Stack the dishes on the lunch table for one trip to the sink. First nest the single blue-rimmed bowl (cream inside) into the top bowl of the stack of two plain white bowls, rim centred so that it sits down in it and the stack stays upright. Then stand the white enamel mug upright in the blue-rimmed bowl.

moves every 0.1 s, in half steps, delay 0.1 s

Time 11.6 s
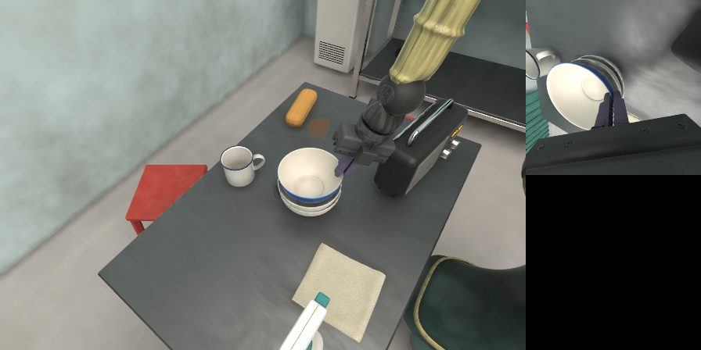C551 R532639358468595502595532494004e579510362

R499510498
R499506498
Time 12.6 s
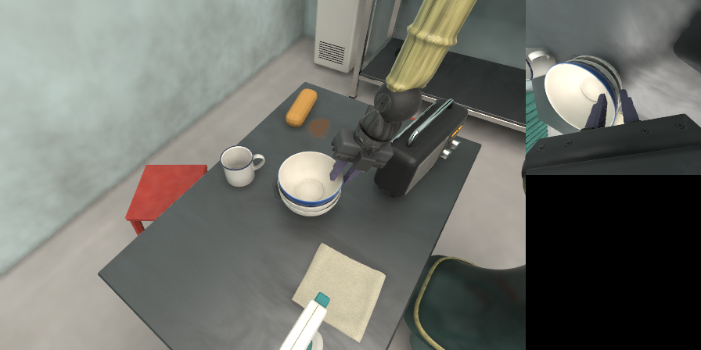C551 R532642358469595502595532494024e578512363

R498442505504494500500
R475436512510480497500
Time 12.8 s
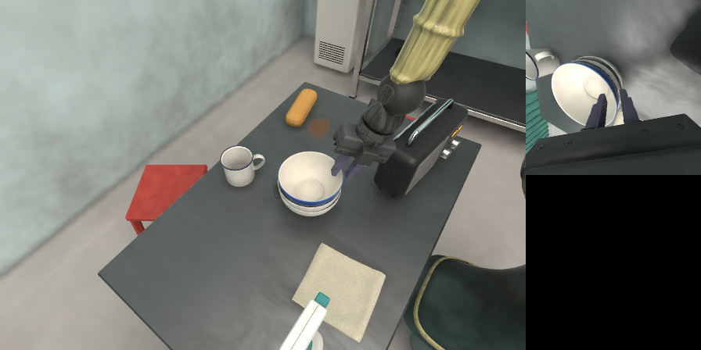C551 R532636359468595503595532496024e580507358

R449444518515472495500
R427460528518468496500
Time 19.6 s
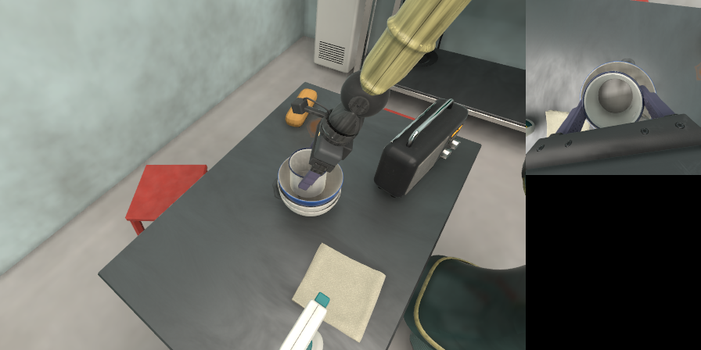C551 R512636358464593510527500596087e570512343

R500520500
R500512500
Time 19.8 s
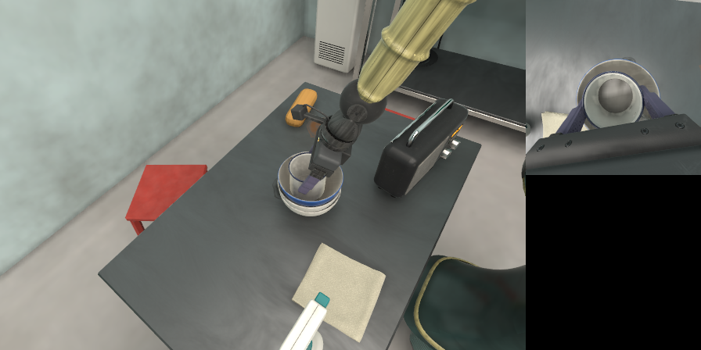C551 R512638358464593510527500596087e568514343

R502506499
hold
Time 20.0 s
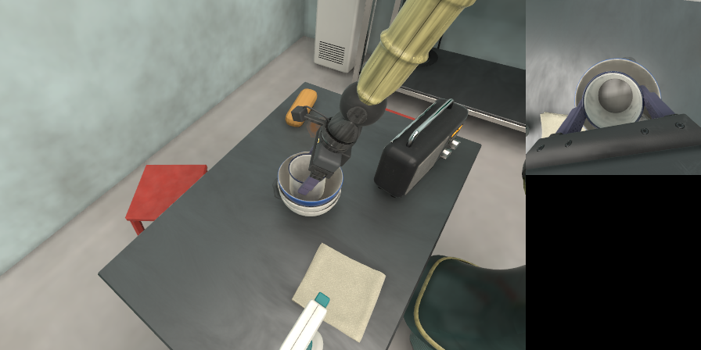C551 R513639358464593510527500596087e568514344

hold
R499504498499500498514
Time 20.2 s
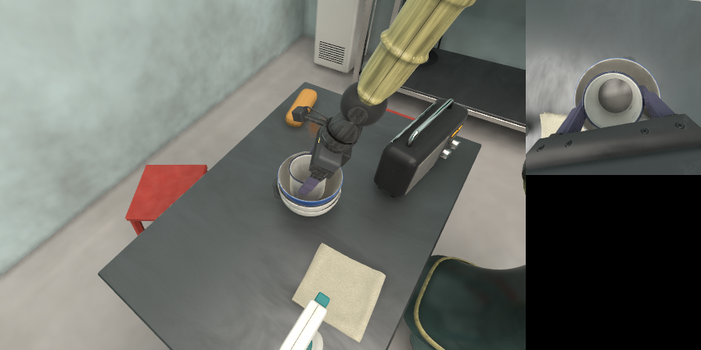C551 R513639358464593510527500596087e568514344

R499504498499500498511
hold
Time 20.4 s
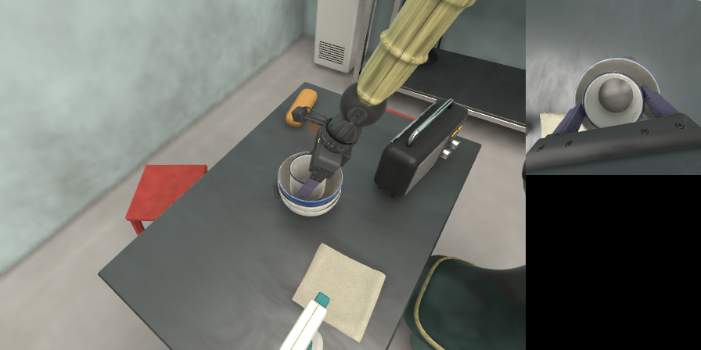C551 R512639358464593510527500596098e568514344

hold
R506486499
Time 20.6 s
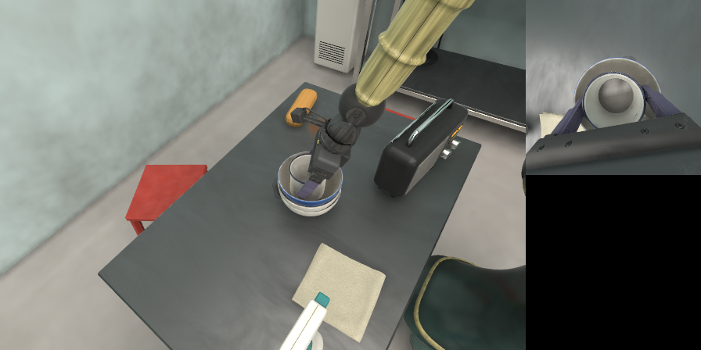C551 R512639358464593510527500596098e568514344

R513464496
R522438494
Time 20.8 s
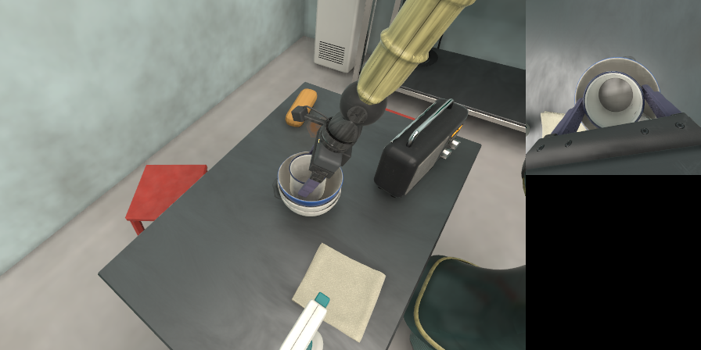C551 R514636358464593510527500596098e570511343

R523416493
R523408493
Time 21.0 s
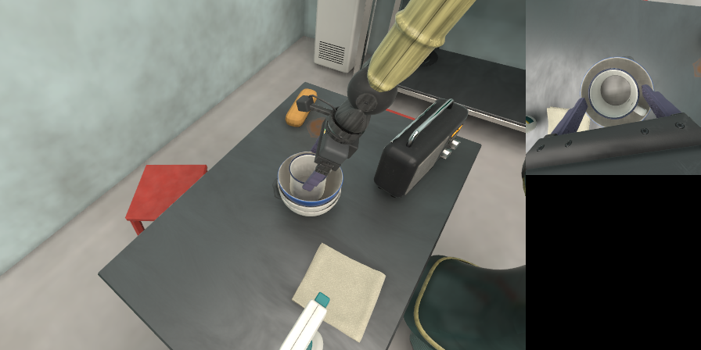C551 R516627357464593510527500596098e576505341

R522406494
R518418496
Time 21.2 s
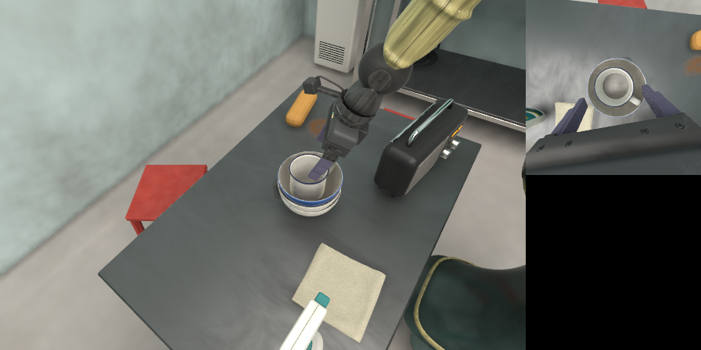C551 R519617356464593510527500596098e583498337

R512438497
R506462499
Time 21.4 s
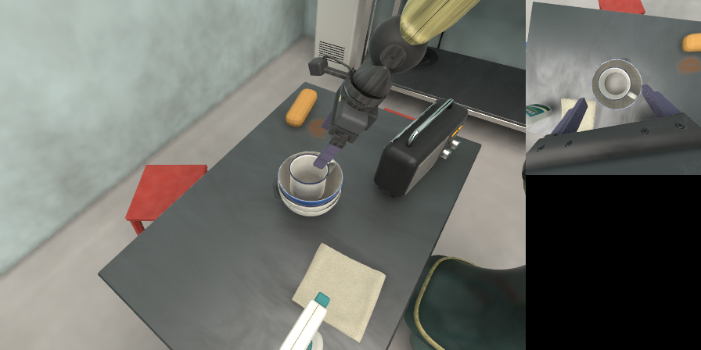C551 R520609356464593510527500596098e588494335

hold
R500498500
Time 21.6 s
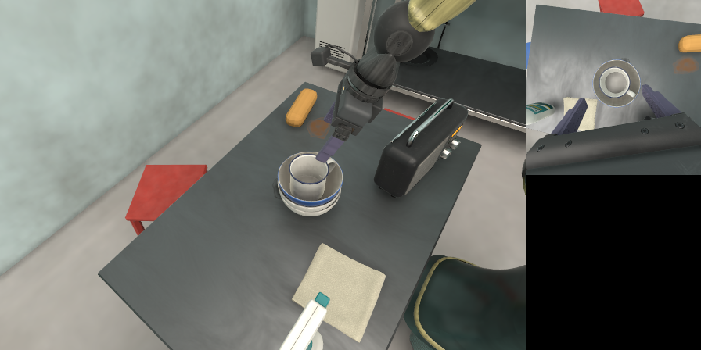C551 R520607356464593510527500596098e589493335

hold
hold
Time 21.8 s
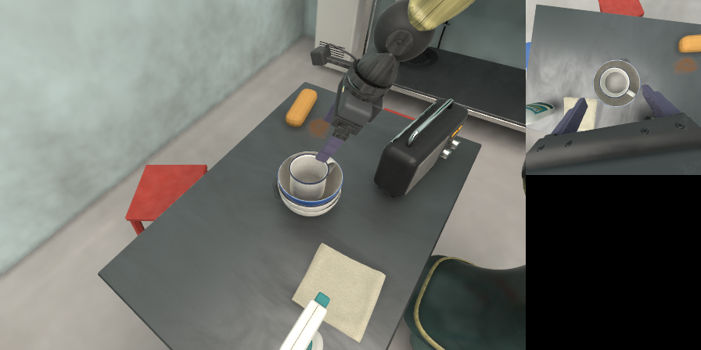C551 R520608356464593510527500596098e590493334

hold
hold
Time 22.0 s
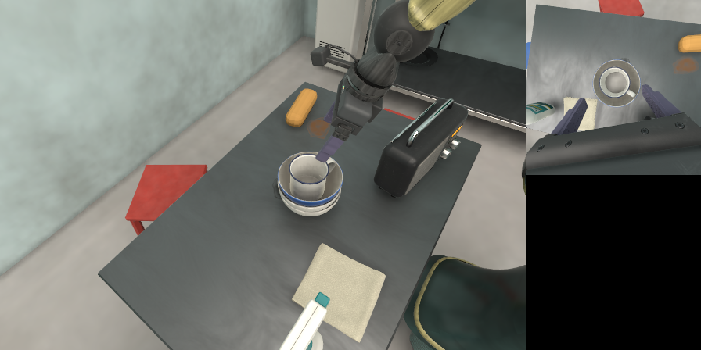C551 R520608356464593510527500596098e590493334

hold
hold
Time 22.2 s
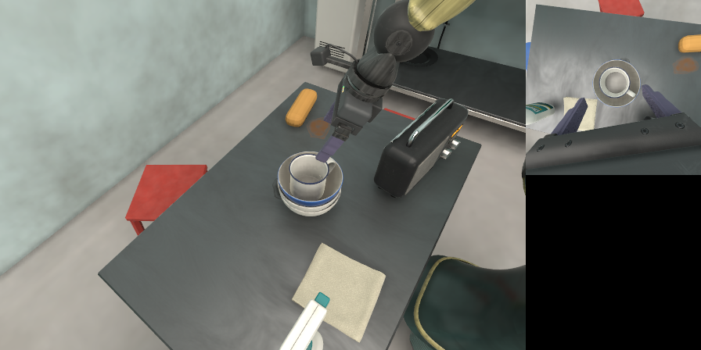C551 R520608356464593510527500596098e590493334

hold
hold
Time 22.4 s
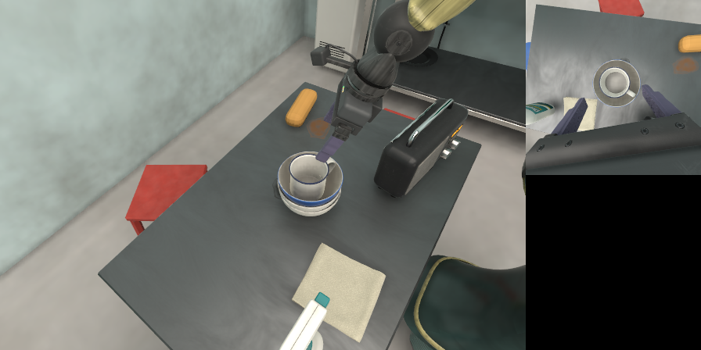C551 R520608356464593510527500596098e590493334

done
